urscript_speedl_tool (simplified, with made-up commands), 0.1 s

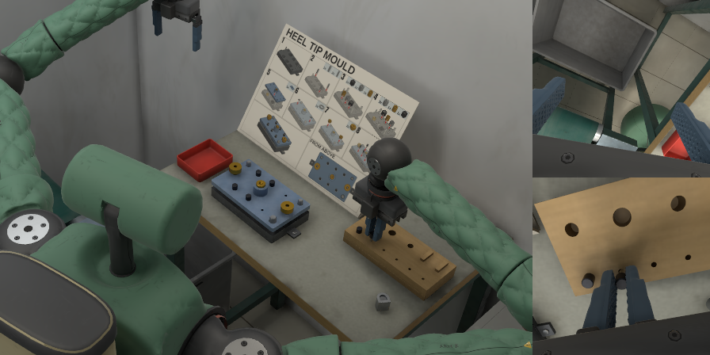R 305 1222 1218, 0 100 0, 68 0 -73, 12. L -163 1093 1756, 0 100 0, 84 0 -54, 110. Camera 1283, 4 66 75, 100 -6 0

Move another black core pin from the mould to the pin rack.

right: speedl(in_tool([-0.003, -0.002, 0.017, 0.00, 0.00, 0.00]), a=5)
right: rq_move(255)
left: speedl(in_tool([0.000, 0.000, 0.000, 0.00, 0.00, 0.00]), a=5)
left: rq_move(0)
